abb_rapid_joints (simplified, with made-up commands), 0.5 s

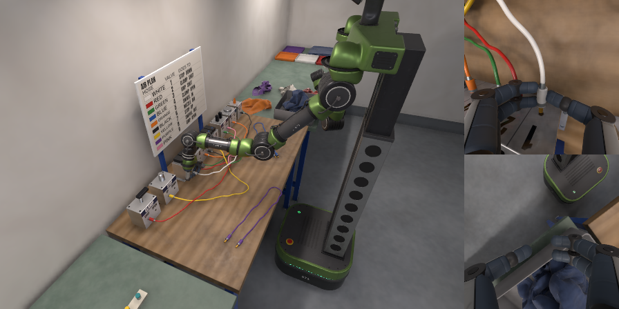R joints 61 -7 128 -41 -105 -136, 161 -522 103, -14 10 -99, 57 82 0, 27, tips 0 -22 129, 12 21 131, -12 21 130. L joints 13 36 61 -19 -89 -106, 669 342 39, 2 -34 -94, 5 94 -34, 9, tips 0 13 128, 12 -13 130, -12 -12 129. Torso joints 633. Base. Camera 49 1179 969, 34 -71 -62, -91 -41 -3
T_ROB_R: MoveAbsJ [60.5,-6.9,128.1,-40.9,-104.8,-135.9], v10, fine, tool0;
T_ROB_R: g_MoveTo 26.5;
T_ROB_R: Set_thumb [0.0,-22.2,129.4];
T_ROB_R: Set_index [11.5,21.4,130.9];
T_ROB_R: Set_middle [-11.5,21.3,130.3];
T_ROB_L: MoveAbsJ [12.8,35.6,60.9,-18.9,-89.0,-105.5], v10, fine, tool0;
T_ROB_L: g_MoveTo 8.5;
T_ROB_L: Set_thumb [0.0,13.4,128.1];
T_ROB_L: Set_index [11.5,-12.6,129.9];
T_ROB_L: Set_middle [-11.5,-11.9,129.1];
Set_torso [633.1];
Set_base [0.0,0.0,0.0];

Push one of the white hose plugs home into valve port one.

T_ROB_R: g_MoveTo 27.3;
T_ROB_R: Set_thumb [0.0,-22.4,129.1];
T_ROB_R: Set_index [11.5,21.3,131.0];
T_ROB_R: Set_middle [-11.5,21.6,130.4];
T_ROB_L: MoveAbsJ [12.5,37.4,57.1,-18.9,-86.6,-104.1], v40, fine, tool0;
T_ROB_L: g_MoveTo 0.0;
T_ROB_L: Set_thumb [0.0,5.7,124.2];
T_ROB_L: Set_index [11.5,-5.6,125.9];
T_ROB_L: Set_middle [-11.5,-5.1,125.4];
